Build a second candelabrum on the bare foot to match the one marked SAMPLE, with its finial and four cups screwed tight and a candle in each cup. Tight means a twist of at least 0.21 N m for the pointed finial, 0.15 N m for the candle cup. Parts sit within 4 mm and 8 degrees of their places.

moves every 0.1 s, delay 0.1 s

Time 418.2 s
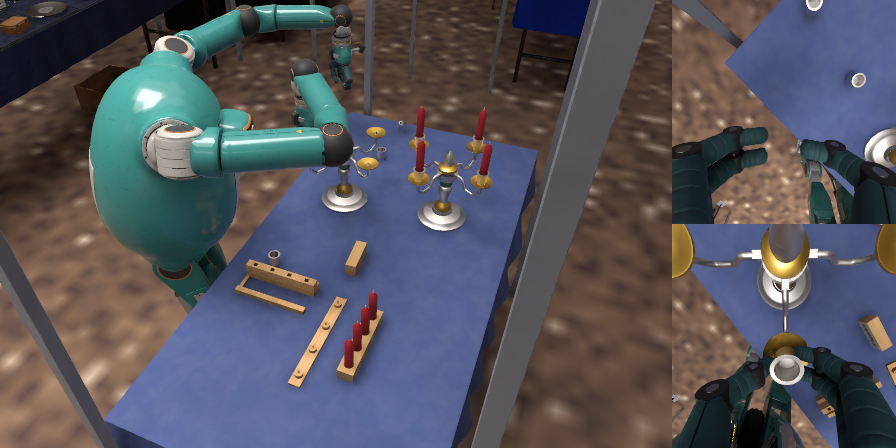C542 R480724584500600500551500414019t500483645i512519646m488518646e498673512 L504729688501600500537499407030t500524629i512477630m488477630e429673688

R501499501500553500500
R502499501500553500500
R502499500500554500500
R502499500500554500500
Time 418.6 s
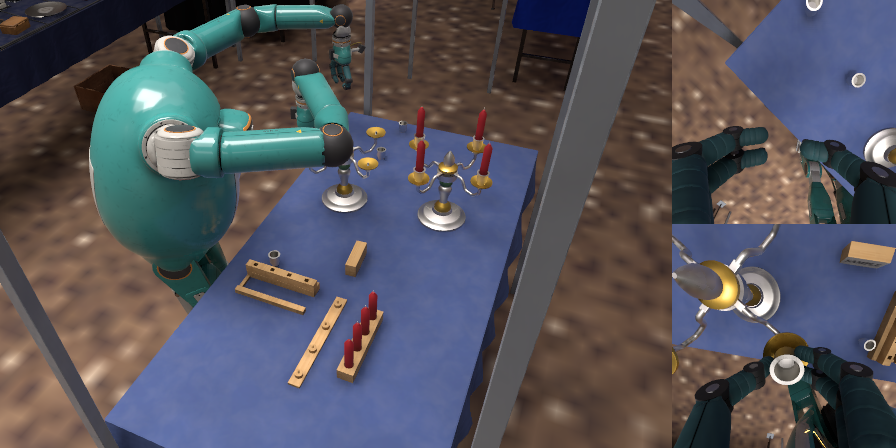C542 R481724584500600500474500403019t500483645i512519646m488518646e498673512 L504729688501600500537499407030t500524629i512477630m488477630e429673688

R501499500500553500500
R501499500500553499500
R501499499500553499500
R501499499500554500500
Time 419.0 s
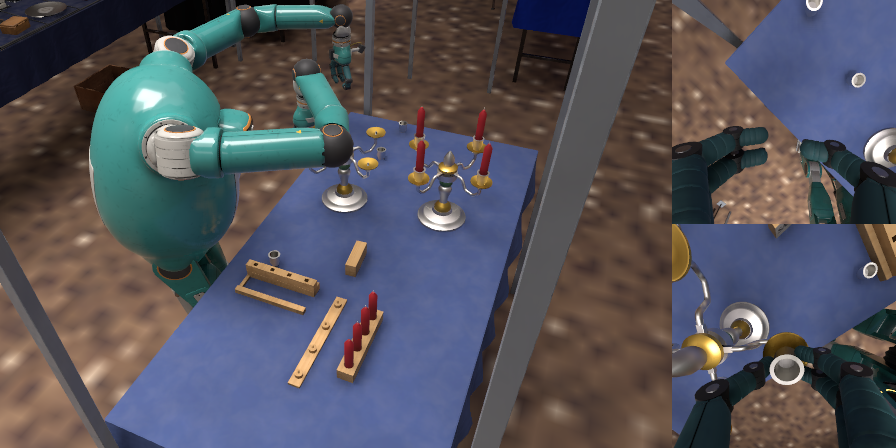C542 R481724584500600500412500452019t500483645i512519646m488518646e498673512 L504729688501600500537499407030t500524629i512477630m488477630e429673688

R501499498500554500500
R500498498500553500500
R500499498500553500500
R500499498500550500500
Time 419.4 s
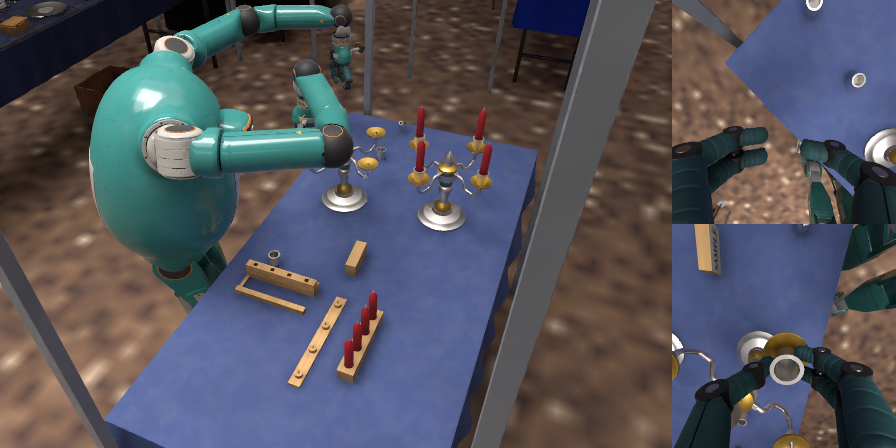C542 R482724583500600500404500529019t500483645i512519646m488518646e498673511 L504729688501600500537499407030t500524629i512477630m488477630e429673688

R500499499500531500500
R500499499500512500500
hold
hold
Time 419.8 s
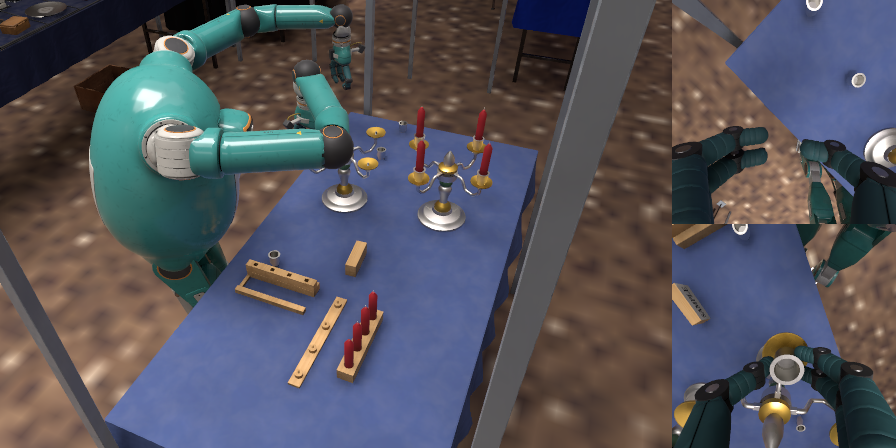C542 R481724583500600500429500570019t500483645i512519646m488518646e498673510 L504729688501600500537499407030t500524629i512477630m488477630e429673688

Rt500522490i500481492m500481492
Rt500508497i500493498m500493498
Rt500499500i500501500m500501500
Rt500498500i500502500m500502500
Rt500497500i500503500m500503500
Rt500496500i500503500m500503500
Rt500493500i500506500m500506500
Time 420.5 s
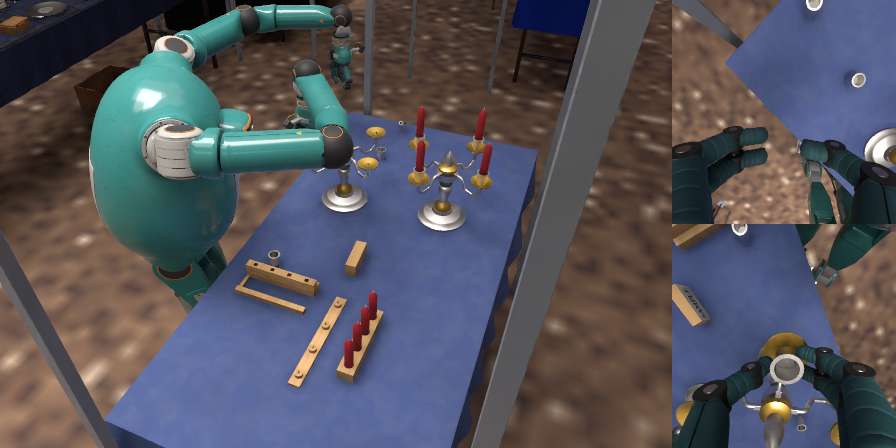C542 R481724583500600500429500570025t500480645i512522646m488521646e498673510 L504729688501600500537499407030t500524629i512477630m488477630e429673688

hold
Ri500502500
Rm500501500
R500500501500496500500
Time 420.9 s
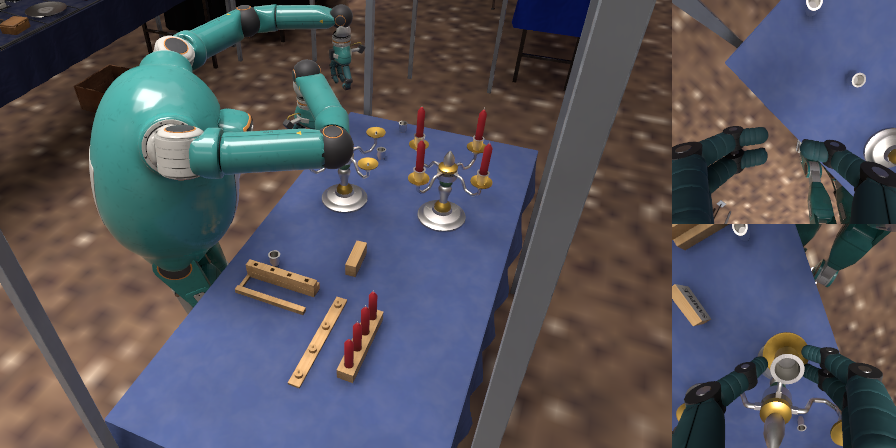C542 R482724583500600500429500570036t500473645i512527646m488526647e498673510 L504729688501600500537499407030t500524629i512477630m488477630e429673688

R500500501500477500500
R500500501500457500500
R500500501500447500500
R500500502500446500500
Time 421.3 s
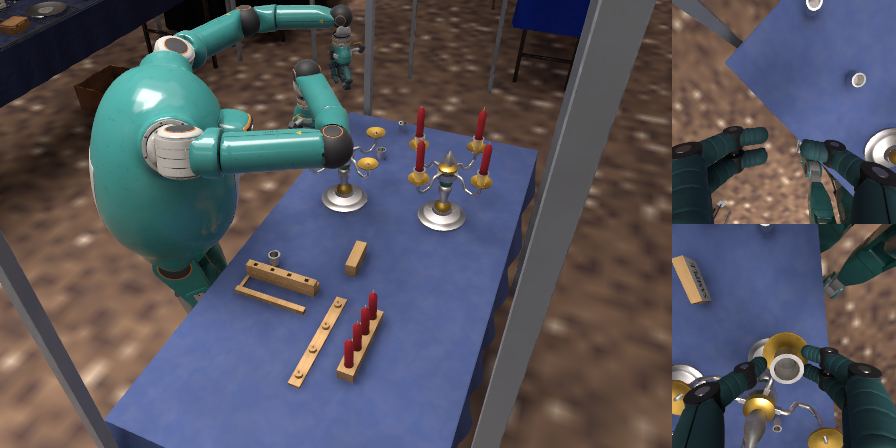C542 R482724583500600500410500543037t500473645i512526646m488526647e498673510 L504729688501600500537499407030t500524629i512477630m488477630e429673688

R500499502500445500500
R499499501500445500500
R499500501500445500500
R499500501500446500500
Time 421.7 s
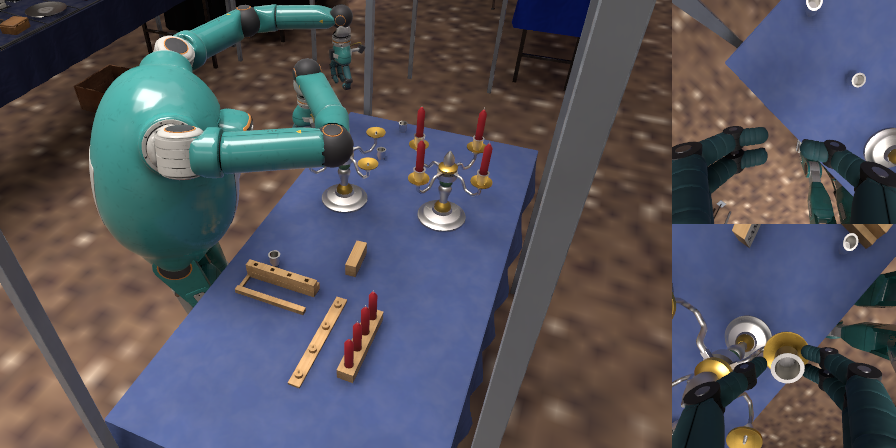C542 R482724584500600500407500463036t500473645i512526646m488526647e498673511 L504729688501600500537499407030t500524629i512477630m488477630e429673688

R499500501500446500500
R498499501500445500500
R498500500500445500500
R498500500501445500500
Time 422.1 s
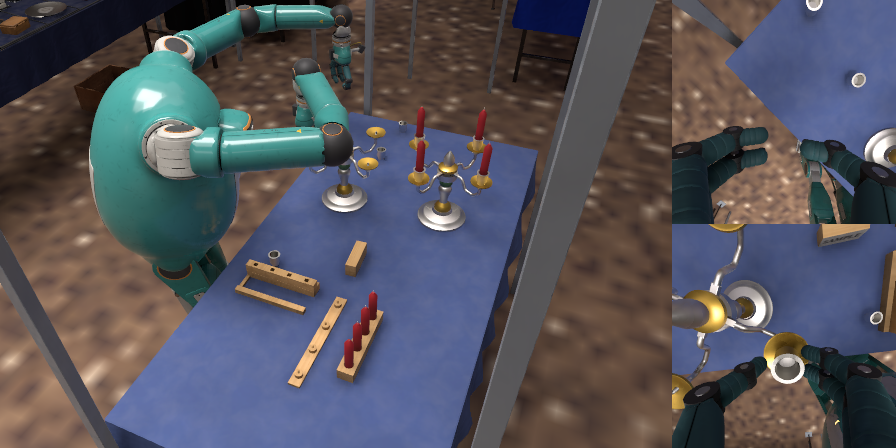C542 R481724584500600500454499411036t500473645i512526646m488526647e498673512 L504729688501600500537499407030t500524629i512477630m488477630e429673688

R499500499501445500500
R499500499500446500500
R499500499500446500500
R499500499500445500500
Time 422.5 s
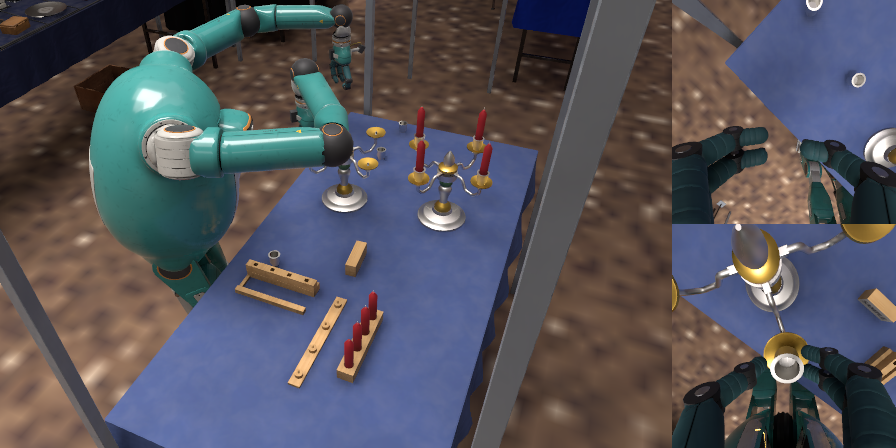C542 R480724584500600500543500410036t500473645i512526646m488526647e498673512 L504729688501600500537499407030t500524629i512477630m488477630e429673688

R499500498500445500500
R500500498500445500500
R500499499500445500500
R500499499500445500500
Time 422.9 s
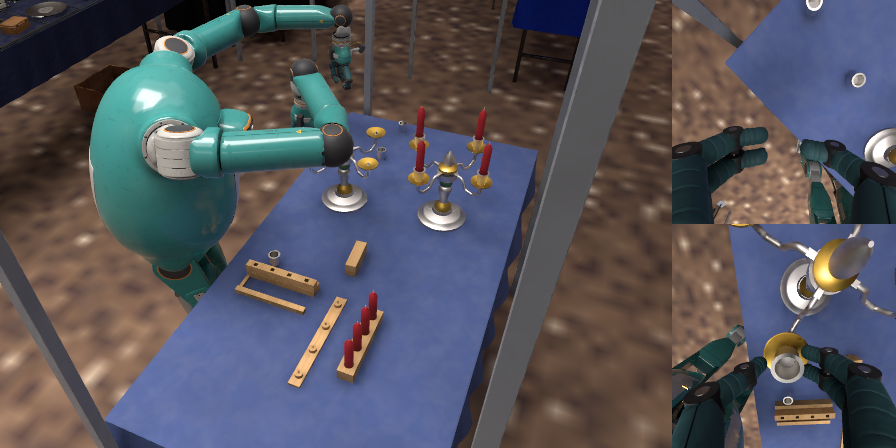C542 R480724583500600500595500470036t500473645i512526646m488526647e498673511 L504729688501600500537499407030t500524629i512477630m488477630e429673688

R501499499500445500500
R501500498500446500500
R501500498500446500500
R501500499500445500500
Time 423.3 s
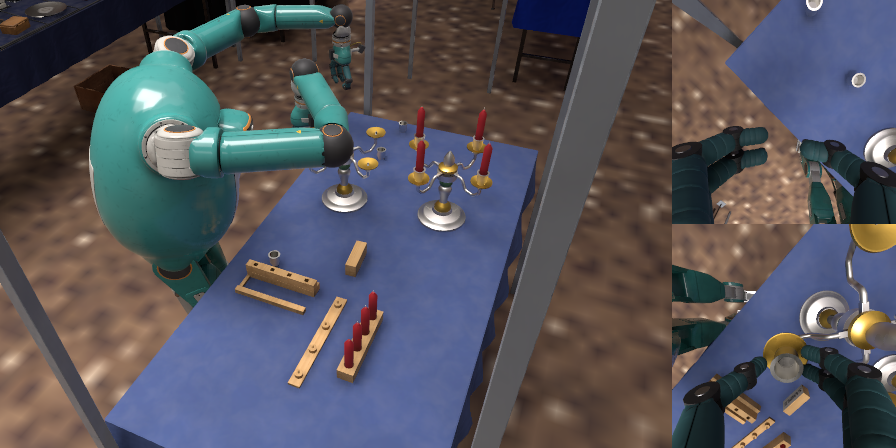C542 R480724583500600500587500550036t500473645i512526646m488526647e498672510 L504729688501600500537499407030t500524629i512477630m488477630e429673688

R501500500500445500500
R502500500500450500500t500504500i500497500m500496500
R501500500500469500500t500505500i500496500m500495500
R500500500500489500500m500495500
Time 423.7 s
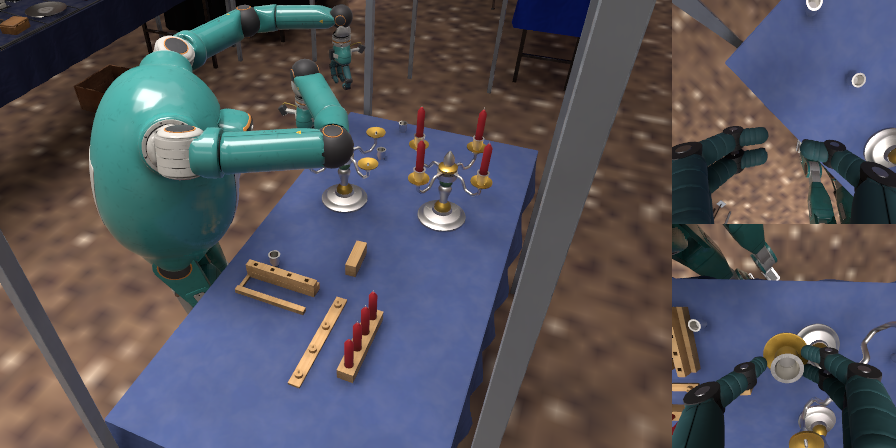C542 R481724582500600500525500597035t500473645i512526646m488526647e498673510 L504729688501600500537499407030t500524629i512477630m488477630e429673688

R500500500t500505500i500496500m500495500
R500500500500501500500t500505500i500496500m500495500
Ri500496500m500495500
R500500500499501500500t500502500i500501500m500500499
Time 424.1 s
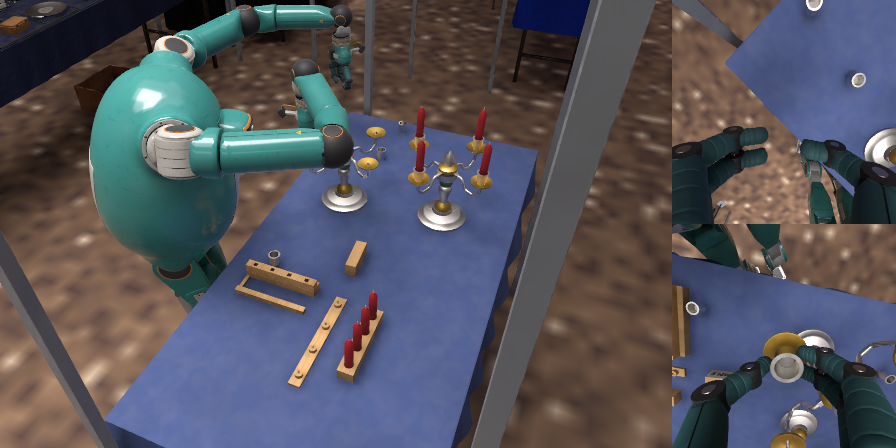C542 R481724582500600500516500599025t500480645i512522646m488521647e498673510 L504729688501600500537499407030t500524629i512477630m488477630e429673688

R500500500499501500500t500511496i500492498m500491497
R500500500500505500500t500523490i500483494m500482493
R500500500501524500500t500530483i500475490m500474489
R499499500500543500500
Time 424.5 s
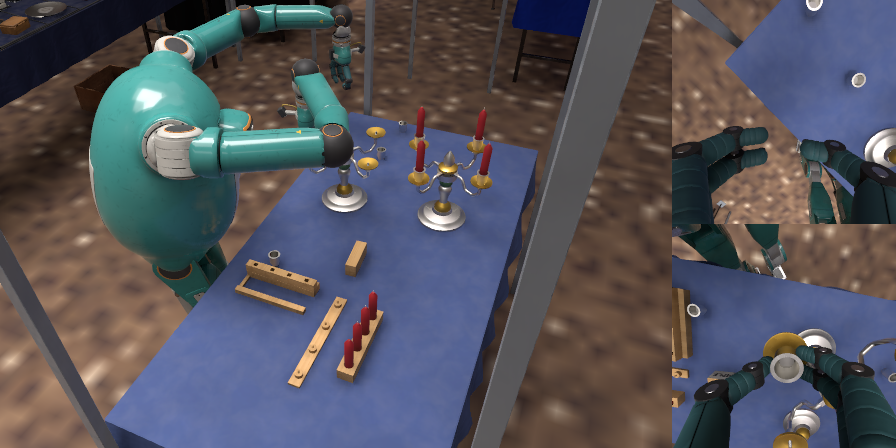C542 R481724582500600499519501598021t500482645i512520646m488519646e498672510 L504729688501600500537499407030t500524629i512477630m488477630e429673688

R499499501500552500500t500530484i500476490m500475489
R499499501500554500500t500529484
R499499501500555500500
R499499501500555500500
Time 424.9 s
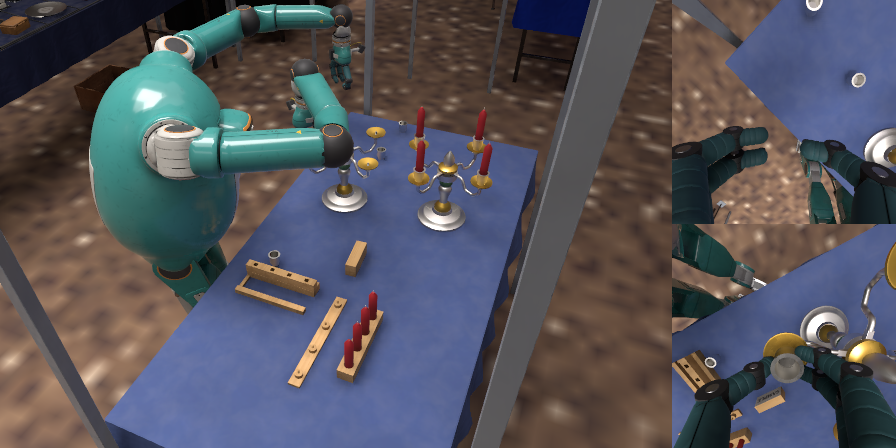C542 R480724583500600500579500561019t500483644i512520646m488519646e498672510 L504729688501600500537499407030t500524629i512477630m488477630e429673688

R500499501500555500500
R500499502500554500500
R500499502500554500500
R500499502500554500500
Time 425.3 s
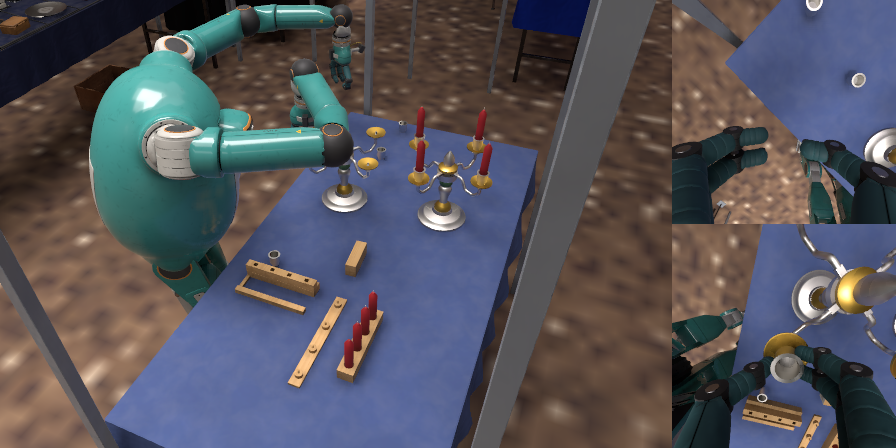C542 R480724583500600500599500484019t500483644i512520646m488519646e498672511 L504729688501600500537499407030t500524629i512477630m488477630e429673688

R501499502500555500500
R501499501500555500500
R501499501500555500500
R501499501500554500500
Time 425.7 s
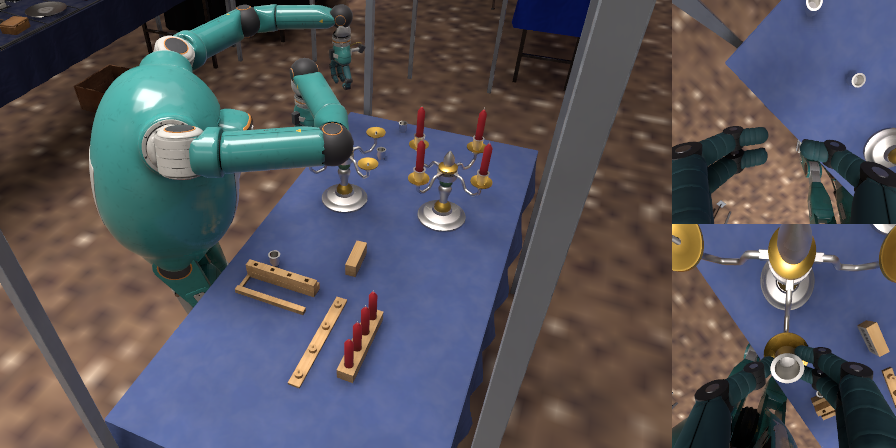C542 R480724584500600500556500417019t500483644i512520646m488519646e498672512 L504729688501600500537499407030t500524629i512477630m488477630e429673688

R502499501500554500500
R502499501500555500500
R502499500500554500500
R501499500500554500500
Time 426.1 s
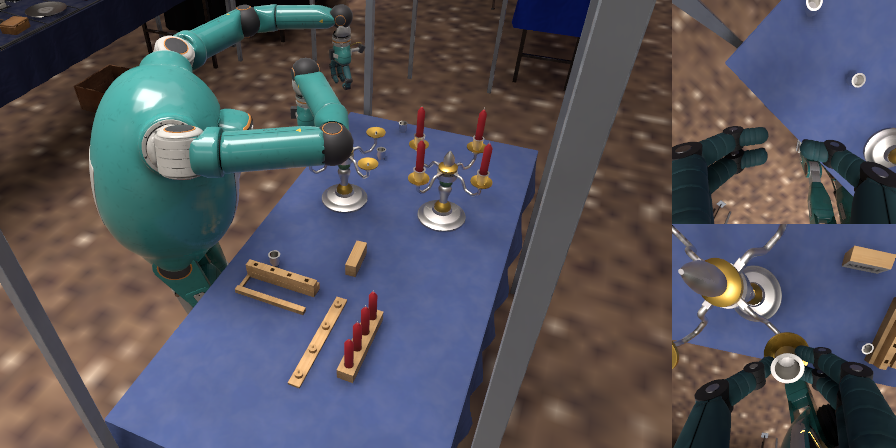C542 R481724584500600500478500402019t500483644i512520646m488519646e498672512 L504729688501600500537499407030t500524629i512477630m488477630e429673688

R501499499500555500500
R501499499500555500500
R501499499500554500500
R501499498500554499500
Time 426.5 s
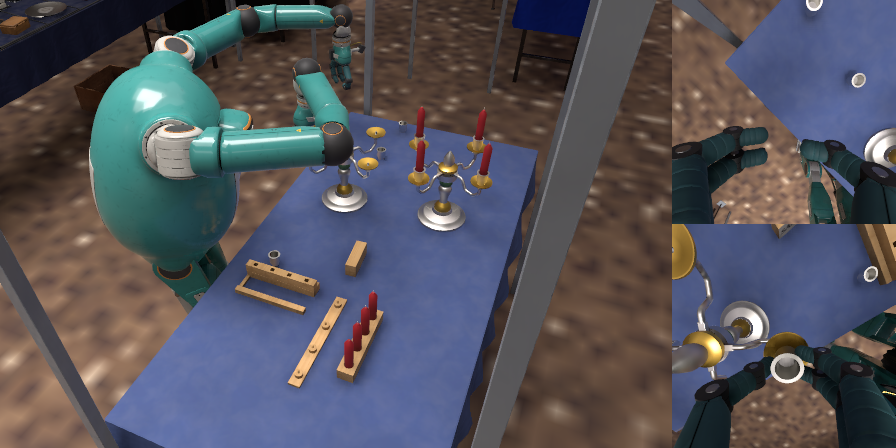C542 R482724584500600500414499449019t500483644i512520646m488519646e498672511 L504729688501600500537499407030t500524629i512477630m488477630e429673688

R501499498500554499500
R500499498500555500500
R500499499500555500500
R500499499500551500500
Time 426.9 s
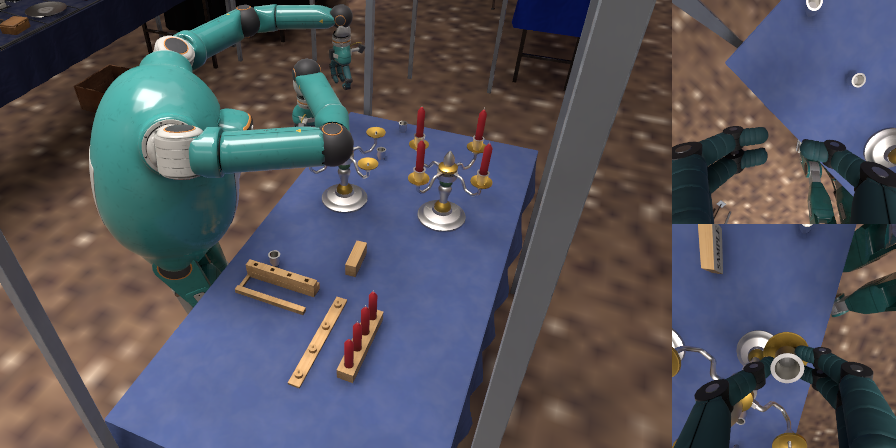C542 R482724583500600500404500528019t500483644i512520646m488519646e498672510 L504729688501600500537499407030t500524629i512477630m488477630e429673688

R500499500500532500500
R500499500
hold
hold
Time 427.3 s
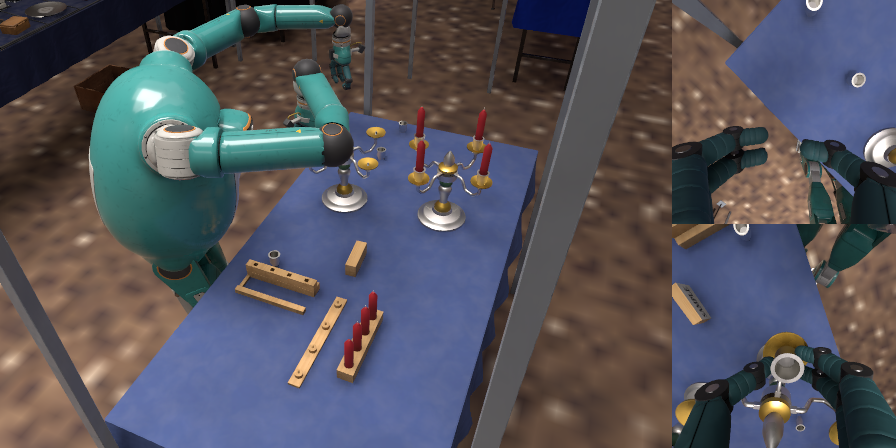C542 R482724583500600500428500570019t500483644i512520646m488519646e498672510 L504729688501600500537499407030t500524629i512477630m488477630e429673688

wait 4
Rt500515494i500487496m500487496
Rt500499500i500499500m500499500
Rt500499500i500501500m500501500
Rt500498500i500503500m500503500
Rt500498500i500503500m500504500
Rt500493500i500505500m500506500
Rt500493500i500505500
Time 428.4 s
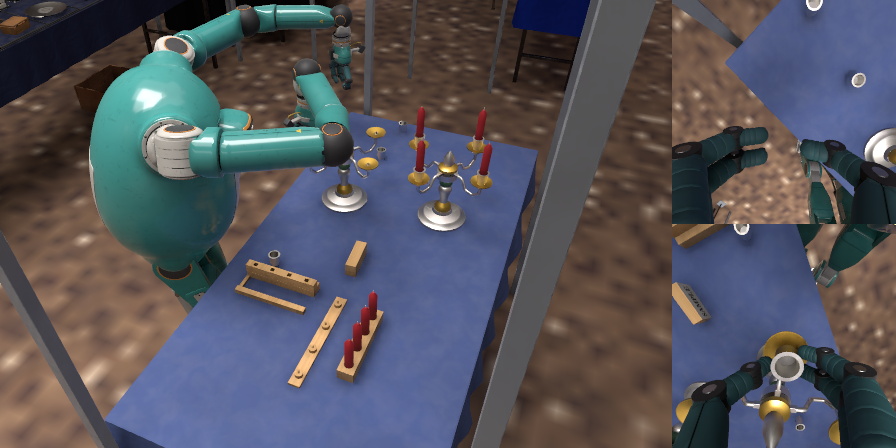C542 R482724583500600500428500569026t500479645i512523647m488522647e498672510 L504729688501600500537499407030t500524629i512477630m488477630e429673688

Ri500503500
Ri500501500
hold
R500499500500488500500
R500499501500467500500
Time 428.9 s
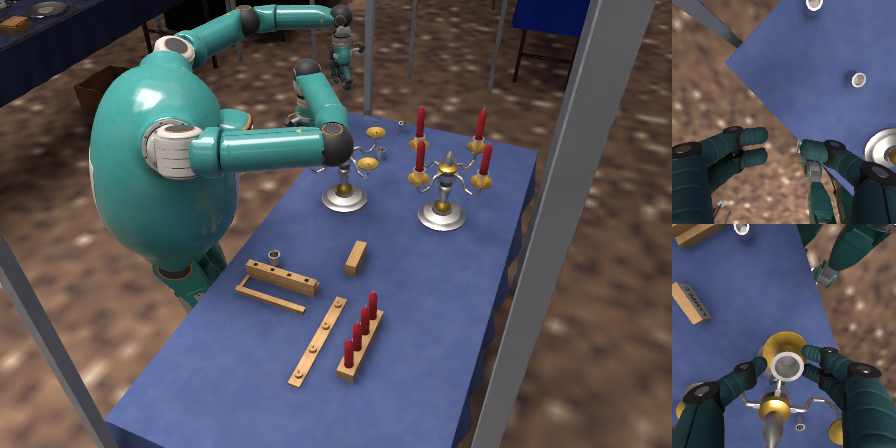C542 R482724583500600500428500569037t500473645i512527647m488527647e498672510 L504729688501600500537499407030t500524629i512477630m488477630e429673688

R501500501500451500500
R500501502500445500500
R500501502500446500500
R499500501500445500500
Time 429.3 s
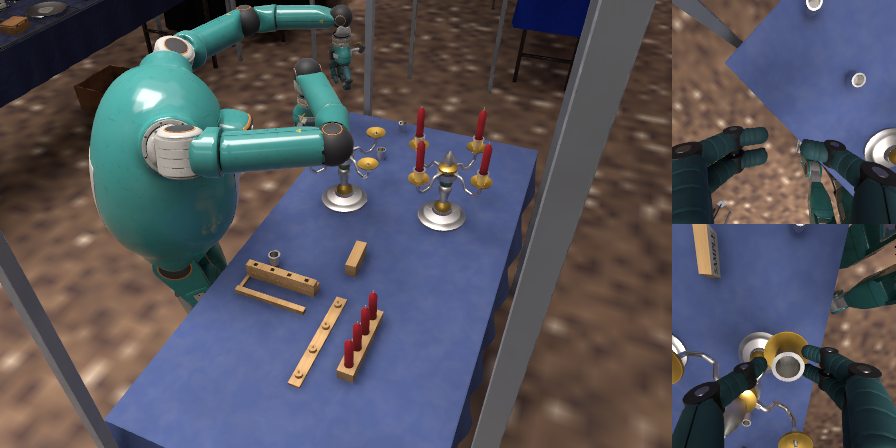C542 R482724583500600500401500513037t500473645i512527647m488527647e498672511 L504729688501600500537499407030t500524629i512477630m488477630e429673688

R499500501500445500500
R498500501500445500500
R499500501500446500500
R499499501500446500500
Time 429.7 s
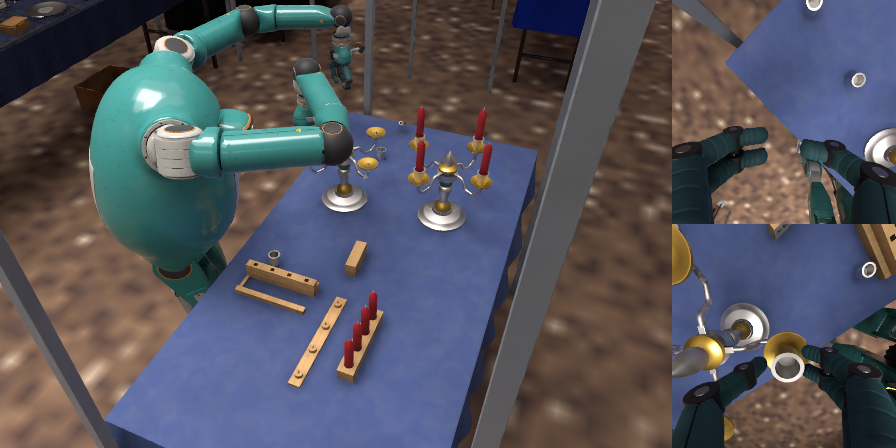C542 R481724584500600500423500436037t500473645i512527647m488527647e498672512 L504729688501600500537499407030t500524629i512477630m488477630e429673688

R499499501501445500500
R498500500501445500500
R498500499500446500500
R498500499500445500500
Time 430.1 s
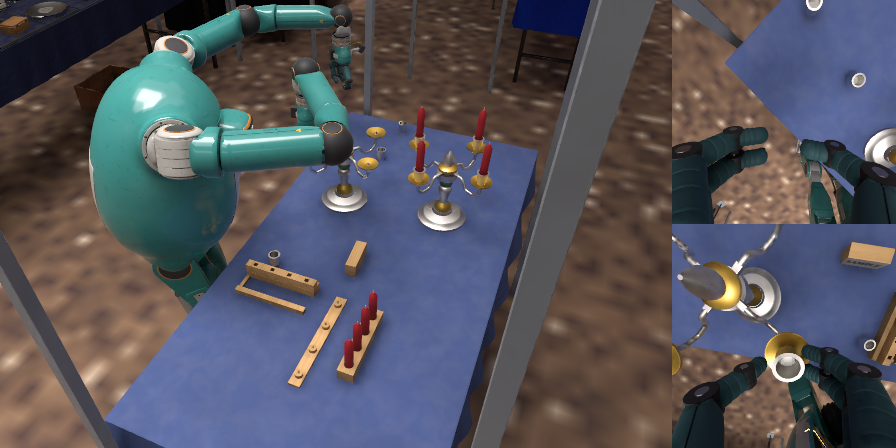C542 R481724584500600500494500400037t500473645i512527647m488527647e498672512 L504729688501600500537499407030t500524629i512477630m488477630e429673688

R499500499500445500500
R499500499500445500500
R499500499500445500500
R500500499500445500500
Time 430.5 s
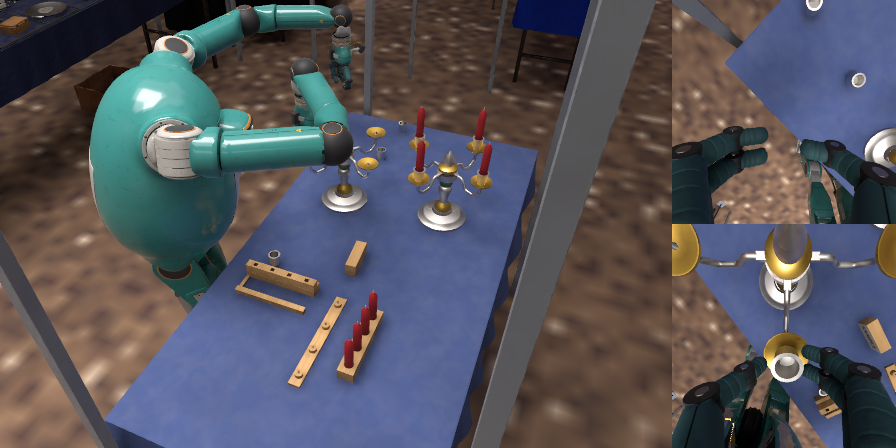C542 R480724584500600500569500428037t500473645i512527647m488527647e498672512 L504729688501600500537499407030t500524629i512477630m488477630e429673688

R500500499500446500500
R500500499500446500500
R501500498500446500500
R501500498500445500500
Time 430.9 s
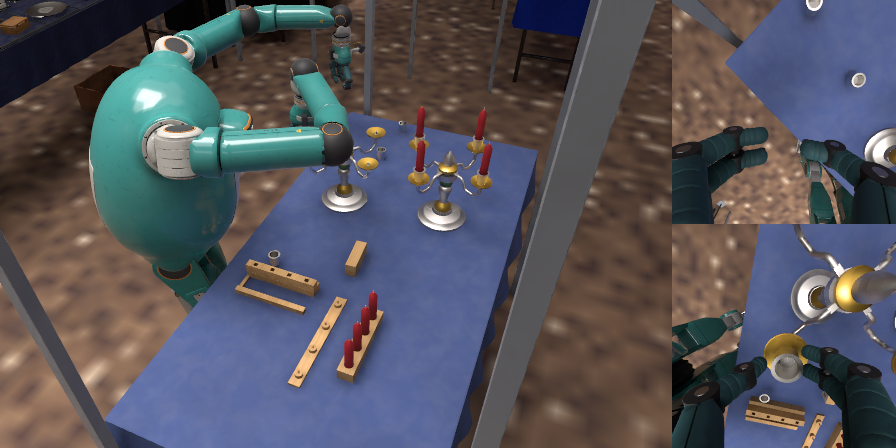C542 R480724583500600500600500501037t500473645i512527647m488527647e498672511 L504729688501600500537499407030t500524629i512477630m488477630e429673688

R501500499500445500500
R501500499500445500500
R501500499500445500500
R501500499500445500500
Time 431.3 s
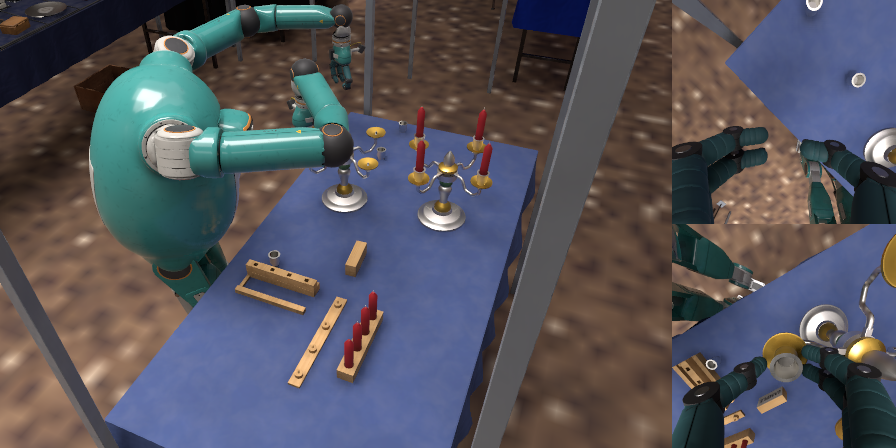C542 R480724583500600500567500574037t500473645i512527647m488527647e498672510 L504729688501600500537499407030t500524629i512477630m488477630e429673688

R501500500500458500500t500504500i500495500m500495500
R501500500500480500500
Rt500504500i500495500m500495500
R500500500499501500500t500504501i500495500m500495500
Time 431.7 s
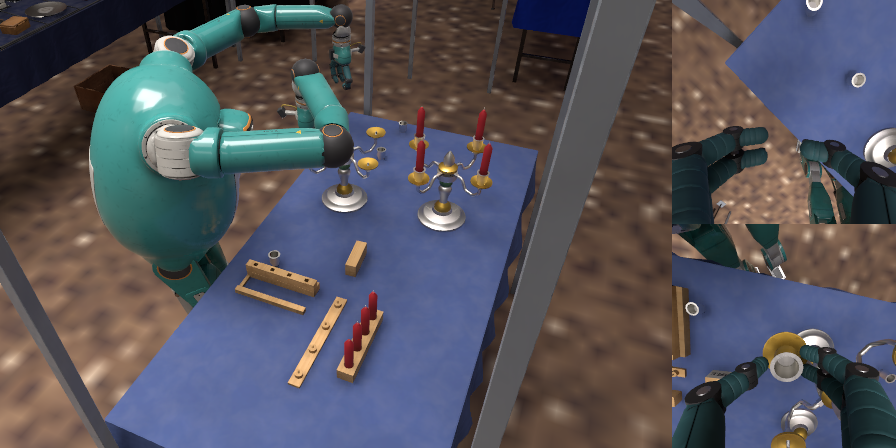C542 R481724582500600500515500599031t500475645i512524647m488524647e498672510 L504729688501600500537499407030t500524629i512477630m488477630e429673688

Rt500504501i500495500m500495500
R500500500500501500500t500504500i500499500m500495500
R500500500500501500500t500506500m500499500
R500500499500501500500t500507497i500494498m500495498
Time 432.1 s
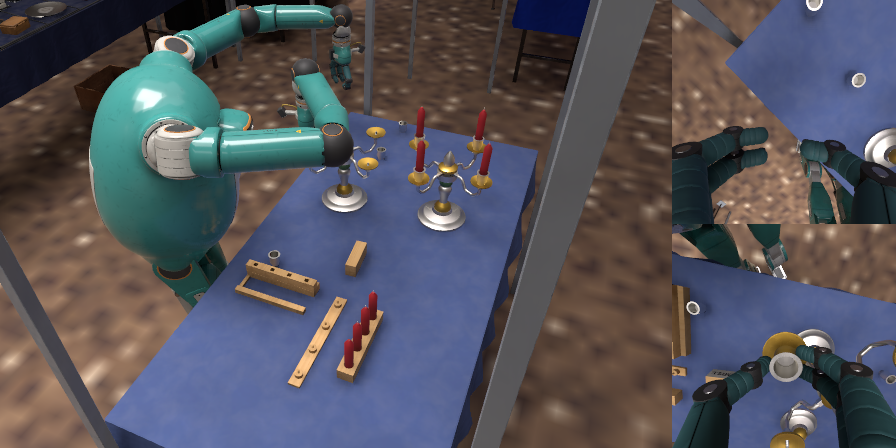C542 R481724583500600500515500599024t500479646i512521647m488520647e498672510 L504729688501600500537499407030t500524629i512477630m488477630e429673688

R499500500500513500500t500517493i500484495m500486495
R499500500500535500500t500523489i500479492m500480492
R498500500500549500500t500522490
R498499501500554500500t500524489i500479492m500480492
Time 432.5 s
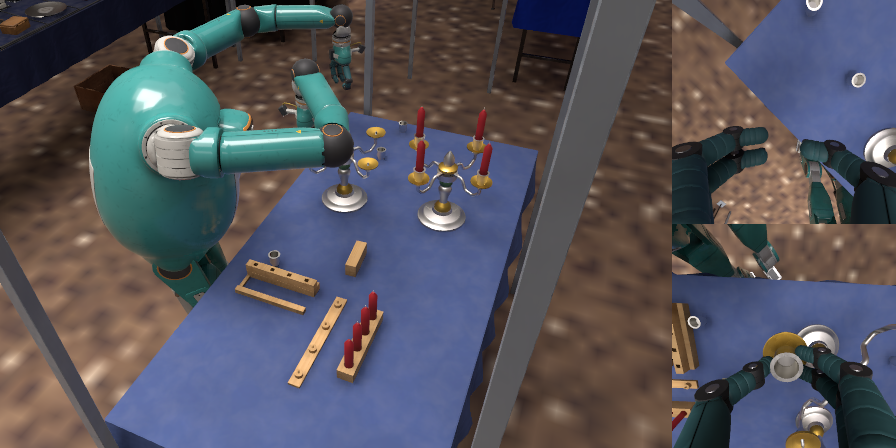C542 R481724583500600500539500592020t500482645i512520647m488518647e498672510 L504729688501600500537499407030t500524629i512477630m488477630e429673688

R499499501500554500500t500526487i500477491m500478491
R499499501500555500500t500529484i500475489m500475489
R498499501500554500500t500530483i500474489
R499500501500554500500
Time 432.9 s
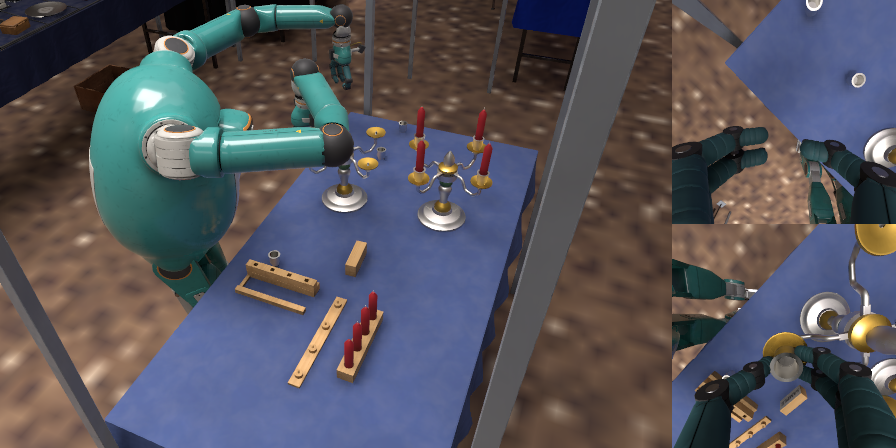C542 R480724583500600500594500535019t500482645i512519646m488518646e498672511 L504729688501600500537499407030t500524629i512477630m488477630e429673688

R499499501500555500500
R500499502500555500500
R500499502500555500500
R501499502500554500500
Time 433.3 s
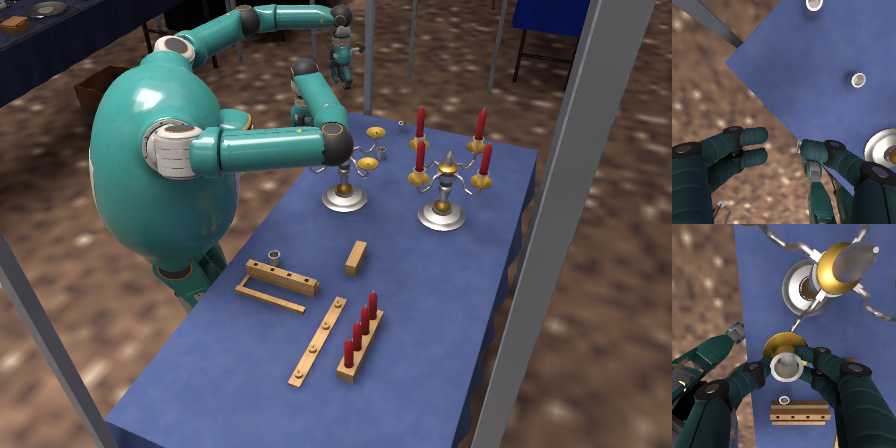C542 R480724583500600500590500455019t500483645i512519646m488518646e498672511 L504729688501600500537499407030t500524629i512477630m488477630e429673688

R501499502500554500500
R501500501500555500500
R502500501500554500500
R502499501500554500500
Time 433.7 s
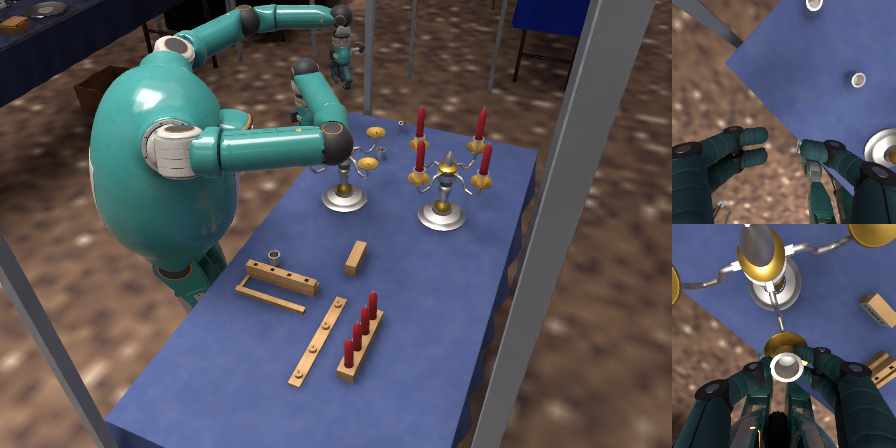C542 R480724584500600500529500404019t500483645i512519646m488518646e498672512 L504729688501600500537499407030t500524629i512477630m488477630e429673688

R502499500500555500500
R502499500500555500500
R502499499500554500500e500503500
R502499499500554499500
